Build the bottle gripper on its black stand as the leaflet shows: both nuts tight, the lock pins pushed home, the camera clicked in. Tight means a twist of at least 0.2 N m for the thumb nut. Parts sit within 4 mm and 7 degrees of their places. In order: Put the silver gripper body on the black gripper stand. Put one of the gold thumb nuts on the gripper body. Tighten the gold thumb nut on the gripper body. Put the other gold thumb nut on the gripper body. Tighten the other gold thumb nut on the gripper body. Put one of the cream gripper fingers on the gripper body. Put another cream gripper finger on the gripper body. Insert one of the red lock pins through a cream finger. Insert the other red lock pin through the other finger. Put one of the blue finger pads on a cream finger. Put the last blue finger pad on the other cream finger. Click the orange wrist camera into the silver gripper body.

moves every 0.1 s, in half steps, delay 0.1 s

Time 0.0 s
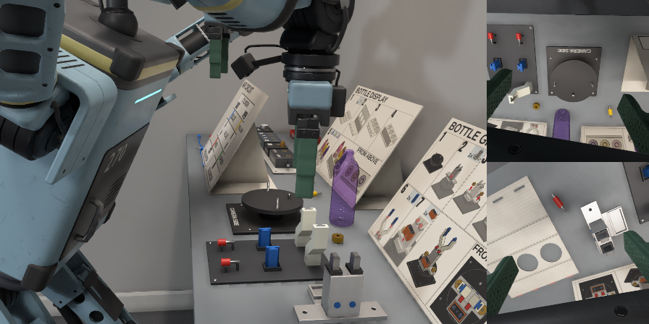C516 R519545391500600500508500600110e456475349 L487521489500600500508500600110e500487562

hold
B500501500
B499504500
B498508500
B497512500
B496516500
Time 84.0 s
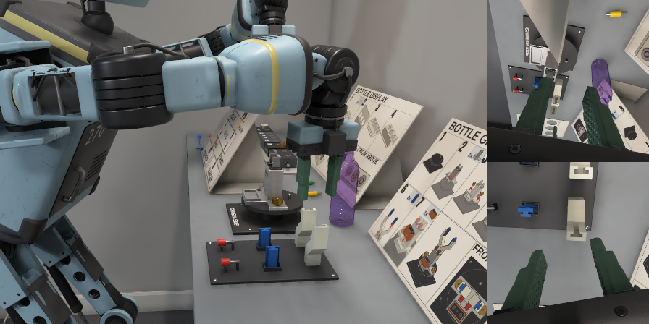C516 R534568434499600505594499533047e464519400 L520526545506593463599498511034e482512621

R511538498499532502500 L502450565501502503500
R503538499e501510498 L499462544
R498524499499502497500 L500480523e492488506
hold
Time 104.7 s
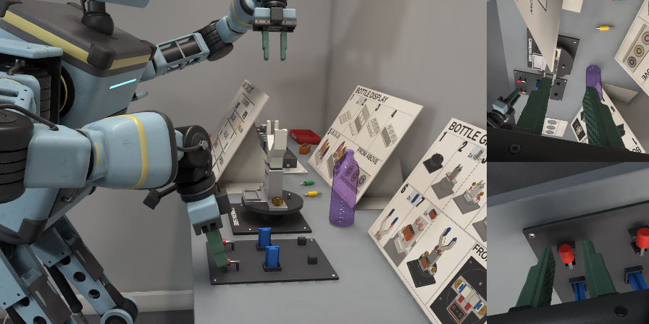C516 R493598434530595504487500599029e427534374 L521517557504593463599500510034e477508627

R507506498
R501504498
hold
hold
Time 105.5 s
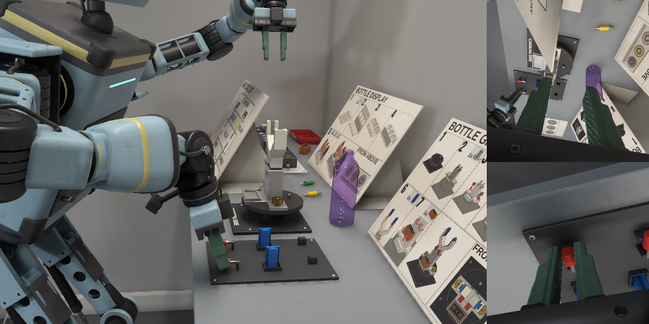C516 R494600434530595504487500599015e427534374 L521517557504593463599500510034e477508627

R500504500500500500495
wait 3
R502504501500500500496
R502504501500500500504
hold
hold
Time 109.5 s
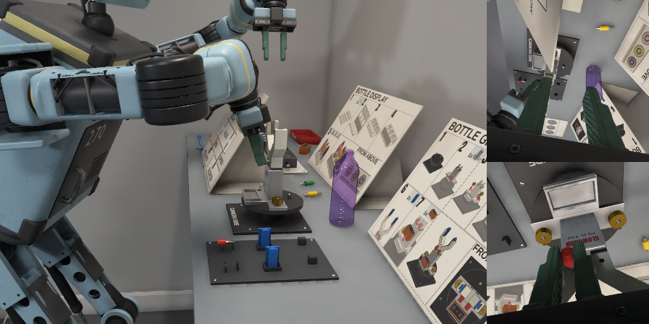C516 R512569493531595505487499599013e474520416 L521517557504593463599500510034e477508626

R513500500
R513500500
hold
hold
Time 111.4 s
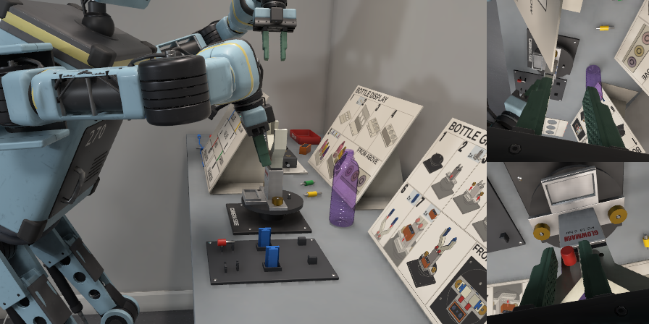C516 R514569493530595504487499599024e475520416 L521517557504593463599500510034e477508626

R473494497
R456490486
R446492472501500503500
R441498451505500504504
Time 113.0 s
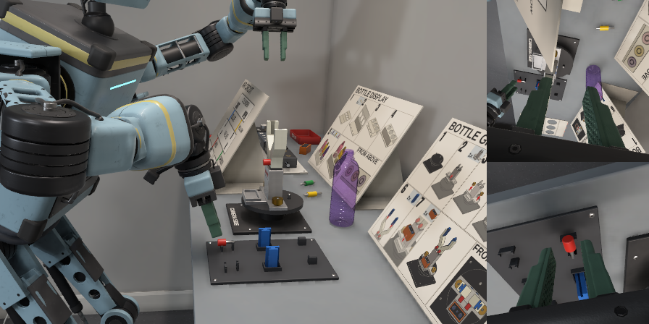C516 R490595454530595504487500599028e442535381 L521517557504593463599500510034e477508627

R504516499
hold
hold
hold
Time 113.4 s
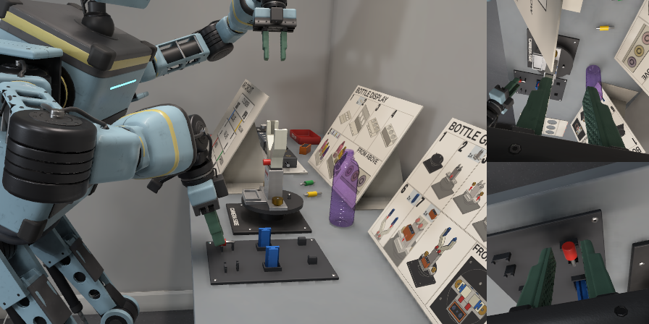C516 R490597453530595504487500599028e442536381 L521517557504593463599500510034e477508626

R504506501
R504510501500500500487
R502508501
hold
hold
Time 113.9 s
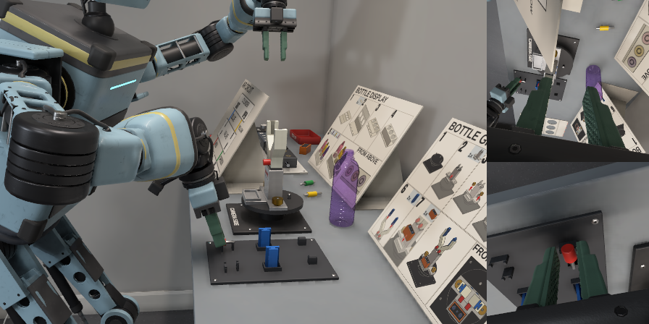C516 R491599454530595504487500599015e443537382 L521517557504593463599500510034e477508626

hold
R502506501
R502510501
R500508500
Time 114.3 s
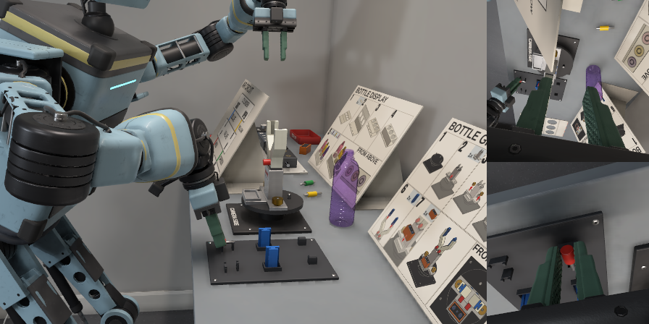C516 R491600454530595504487500599015e443537382 L521517557504593463599500510034e477508626

hold
hold
R500504500500500500495
hold
hold
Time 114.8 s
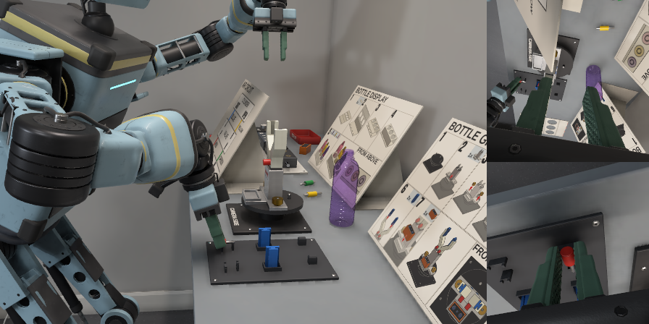C516 R491600454531595504487500599013e443537382 L521517557504593463599500510034e477508626

R500504500499500502496
R500504500499500502496
R500504500500500500504
hold
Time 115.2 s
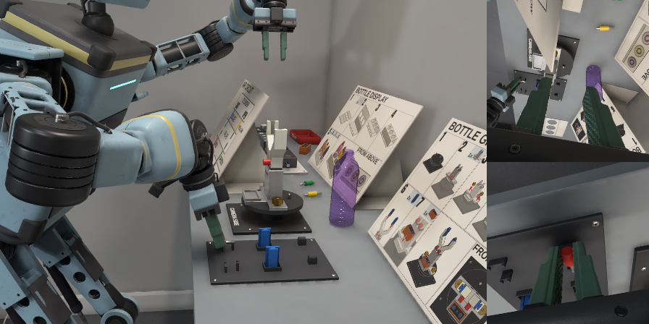C516 R491600454531595504487500599013e443537382 L521517557504593463599500510034e477508626

hold
R500484500e503484499
R501462504
R501440522
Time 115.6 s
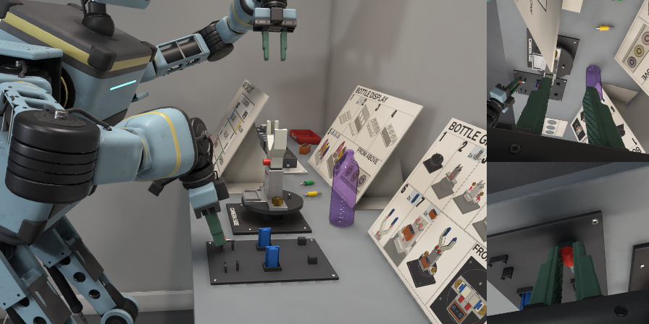C516 R491597454531595504487500599013e443536382 L521517557504593463599500510034e477508626

R500430542
R502432566498502499500
R505440582
R512446591499500497500e581466576
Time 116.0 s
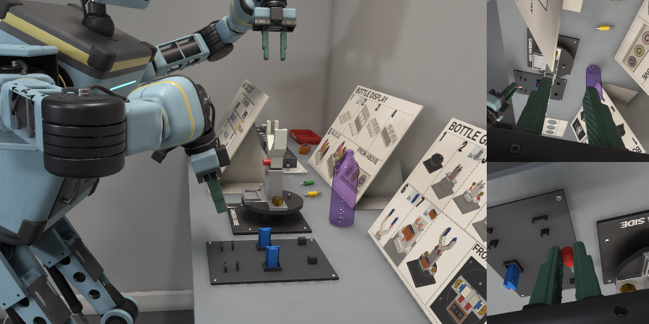C516 R491583465531595503488501599013e451531387 L521517557504593463599500510034e477508626

R517448595e576462585
R523454597e570468589
R528460595502500501500e559474589
R528470587e547482583
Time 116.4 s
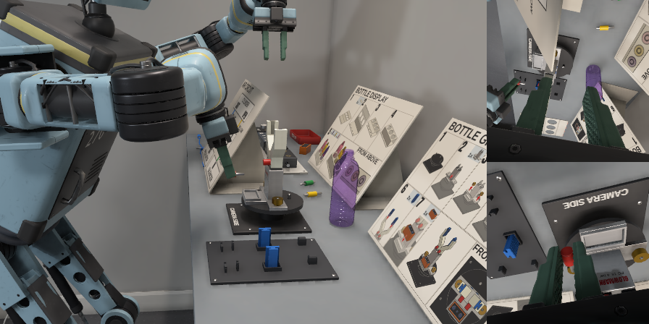C516 R496572488531595503488501599013e471522409 L521517557504593463599500510034e478509626

R531474575502500501500e535484570
R529488551
R527498525
R530500511
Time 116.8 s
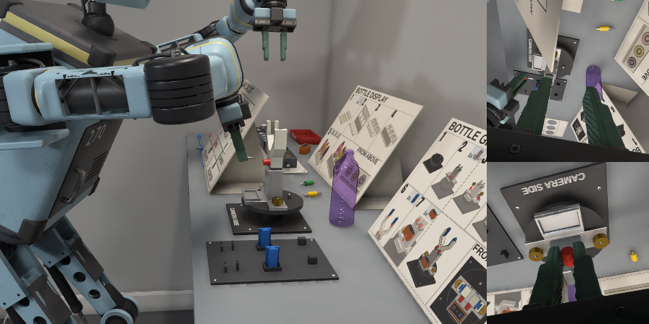C516 R502569499531595503488501599013e476520420 L521517558504593463599500510034e477508626

R530502506
R520504503
hold
hold
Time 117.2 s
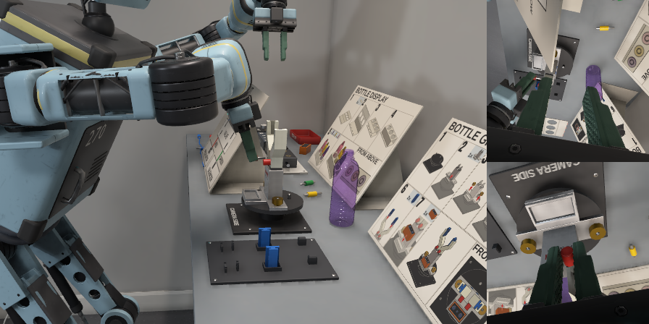C516 R507569500531595503488500599013e477521422 L521517557504593463599500510034e477508626

hold
R502498501
R504498501502498501500
R508498503
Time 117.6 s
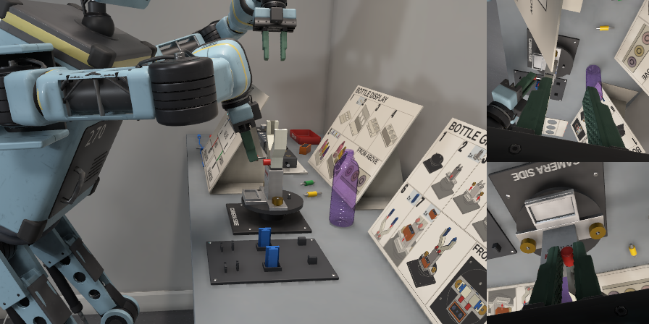C516 R507569500531595504487500599013e477521422 L521517557504593463599500510034e477508626

R510500501
R510500501
R510500501
R512500502
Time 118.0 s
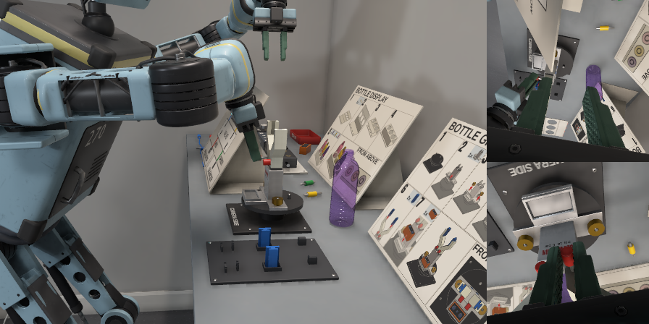C516 R509569500531595505487500599013e478521422 L521517557504593463599500510034e477508626

R512500502
R513498500
R512498502
R512498502
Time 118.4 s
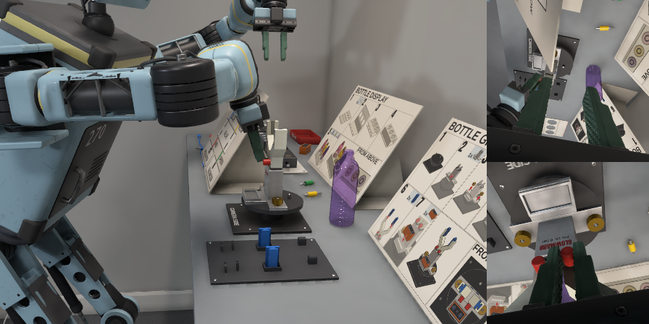C516 R512569501530595505487500599013e478522423 L521517557504593463599500510034e477508626

R512498502
hold
hold
hold
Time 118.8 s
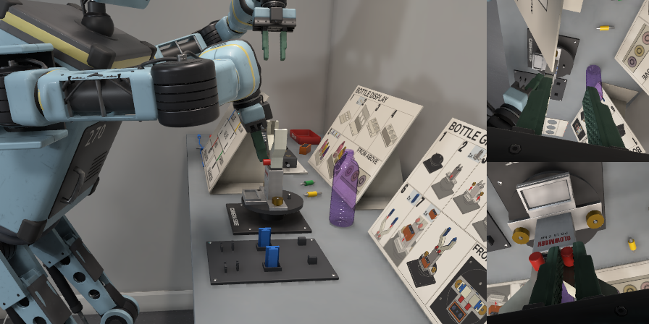C516 R513569501530595504487500599013e478522424 L521517557504593463599500510034e477508626

R502500501500500500500
hold
hold
hold
R500500500
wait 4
R500500500500500500515
R500500500500500500511
hold
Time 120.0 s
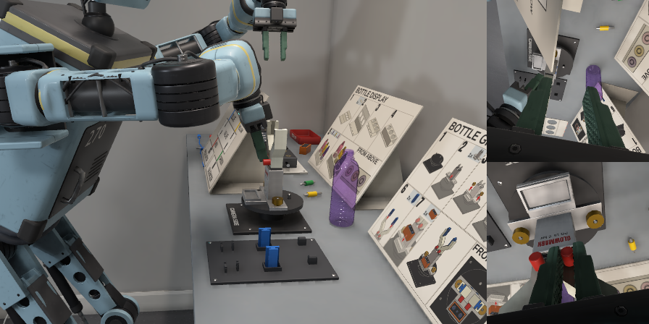C516 R513569501530595504487500599013e478522424 L521517557504593463599500510034e477508626

hold
R490498499500500500519
R472494496
R453490488504510501500
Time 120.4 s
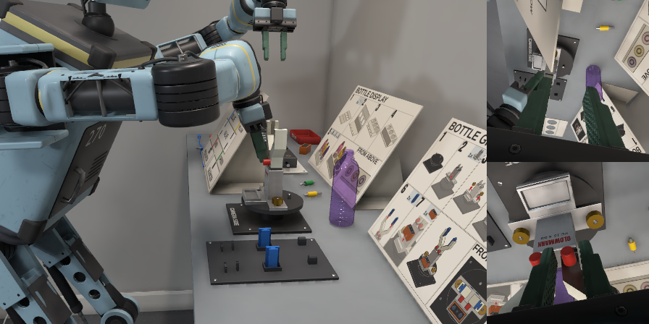C516 R512568501530595505486499599038e478521423 L521517557504593463599500510034e477508627

R439490468508526507500
R446490449514544514500
R467492431520562522500
R489498418521572525500e460510428
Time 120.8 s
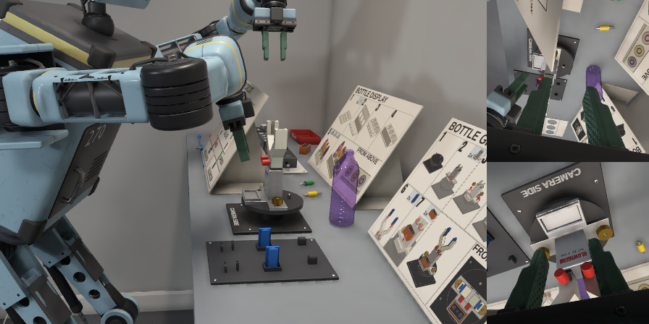C516 R501566493525597506511491599043e473523412 L521517557504593463600500510034e477508626

R508508412518578526500e457512431
R521518412513580524500e461516443
R530528411506580524500e467518454
R537536415503582520500e475518468
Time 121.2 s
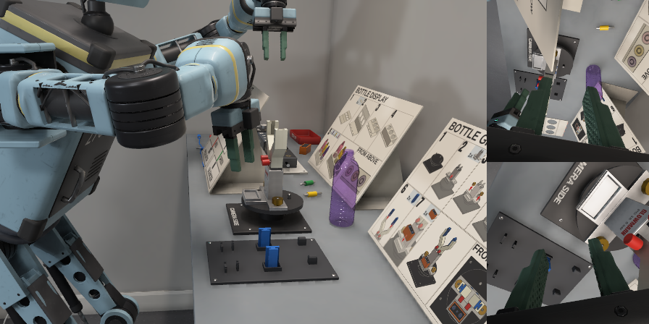C516 R502568477513599508559486579043e466525402 L521516557504593463599499510034e477508627

R542540424498582516500e485516482
R538546441495574513500
R529552460494562511500
R518550479495542507500
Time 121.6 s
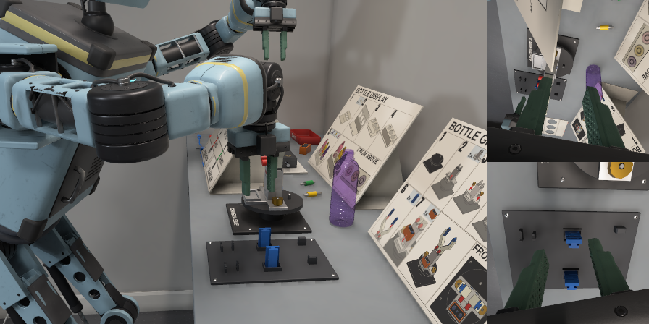C516 R511578459502600503597497526043e463530398 L521517557504593463599500510034e477508627

R509546493497518503500
R503534499
R500516500
hold
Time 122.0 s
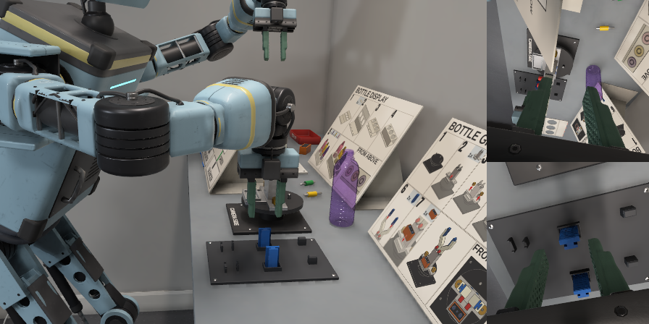C516 R513586458500600501599500513043e463533398 L521517557504593463599500510034e477508627

R500500500
hold
R502508501
R504524499
R503536499498502499500
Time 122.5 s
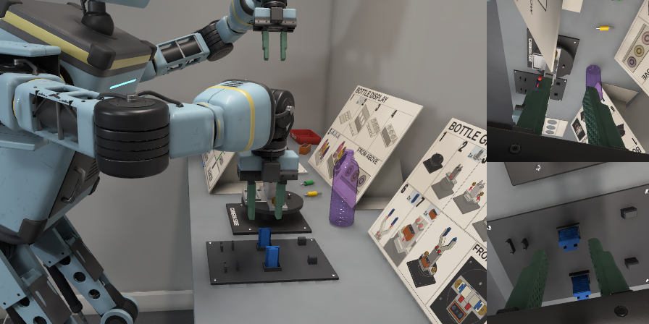C516 R513588458500600501599500513043e463535398 L521517557504593463599500510034e477508627

R503536499
R501526498
R501512498
R500502500
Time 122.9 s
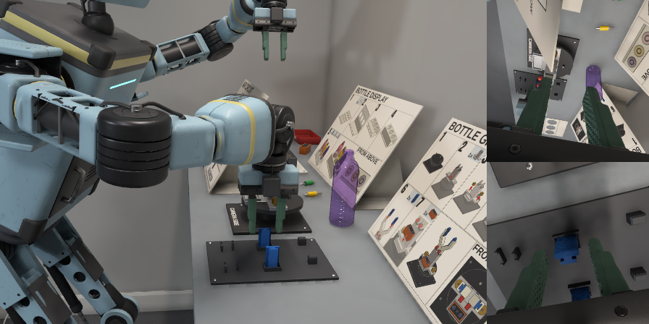C516 R513595457500600500599500512043e463537399 L521517557504593463599500510034e477508627

Re501492498
R500500500500500500460
R500500500500500500460
R500498500500500500463
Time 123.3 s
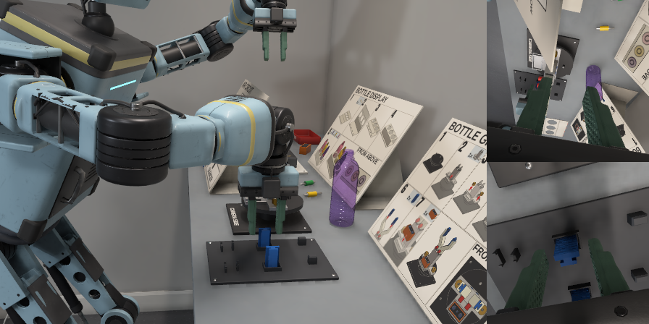C516 R513595457500600500599500512030e463536399 L521517557504593463599500510034e477508626

hold
hold
hold
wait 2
R500482500
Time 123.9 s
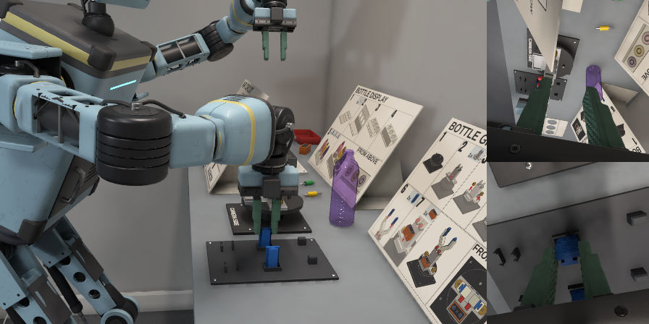C516 R513595457500600500599500512023e463536399 L521517557504593463599500510034e477508626

R501460498
R501440490502500505500
R502428484502500511500
R505414487503500516500
